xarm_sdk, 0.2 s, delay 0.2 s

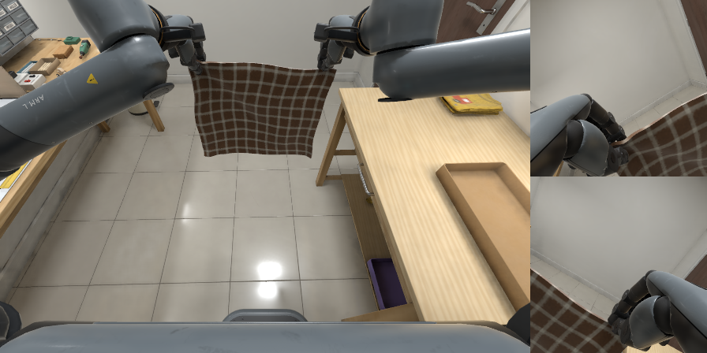R 598 -129 374, 31 13 -94, 95 -4 31, 0, tips 16 49 120, 24 54 124, 6 54 124, -14 43 57. L 598 143 375, 31 -13 -94, -95 -4 -31, 0, tips 16 -40 122, 24 -58 125, 6 -55 124, -14 -43 57. Base. Head 0 54. Camera 124 0 629, 58 0 -81, 0 -100 0
right.set_servo_cartesian([598.3, -129.4, 374.1, 161.9, -7.9, 90.2])
right.set_gripper_position(0)
right.move_thumb(15.8, 49.0, 120.4)
right.move_index(24.1, 54.0, 124.0)
right.move_middle(5.6, 54.2, 124.1)
right.move_ring(-13.6, 43.1, 56.6)
left.set_servo_cartesian([598.0, 143.4, 375.0, -161.8, -7.8, -90.3])
left.set_gripper_position(0)
left.move_thumb(15.8, -40.5, 122.5)
left.move_index(24.4, -57.6, 124.8)
left.move_middle(5.6, -55.3, 124.2)
left.move_ring(-13.6, -43.1, 56.5)
base.move(0.0, 0.0, 0.0)
head.move(0.0, 54.3)

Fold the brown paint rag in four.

right.set_servo_cartesian([597.6, -129.4, 374.6, 161.9, -7.9, 90.2])
right.move_thumb(21.6, 73.8, 104.8)
right.move_index(23.1, 37.9, 116.4)
right.move_middle(5.6, 38.9, 114.7)
right.move_ring(-13.5, 42.8, 56.5)
left.set_servo_cartesian([597.3, 143.4, 375.4, -161.8, -7.8, -90.3])
left.move_thumb(22.1, -73.3, 105.4)
left.move_index(22.4, -38.0, 115.7)
left.move_middle(5.6, -38.6, 114.7)
left.move_ring(-13.5, -43.2, 56.6)
base.move(113.7, 0.0, 0.1)
